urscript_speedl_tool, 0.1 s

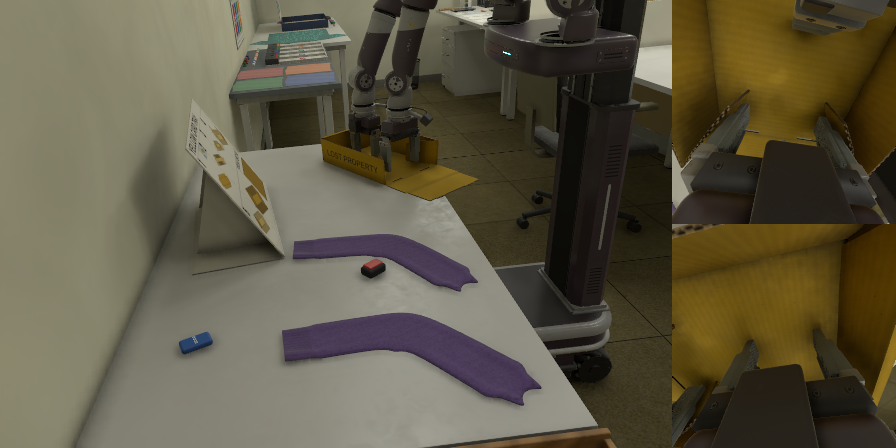R 47 541 1531, 0 100 0, -60 0 80, 79. L 138 527 1405, 0 100 -1, 80 0 60, 94. Base. Camera 556, -4 45 89, 100 8 0

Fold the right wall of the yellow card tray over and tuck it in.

speedl(in_tool([0.000, 0.000, 0.000, 0.00, 0.00, 0.00]), a=5) # right
rq_move(39) # right
speedl(in_tool([0.000, 0.054, -0.004, 0.00, 0.00, 0.00]), a=5) # left
rq_move(0) # left
set_base([0.000, 0.000, 0.00])
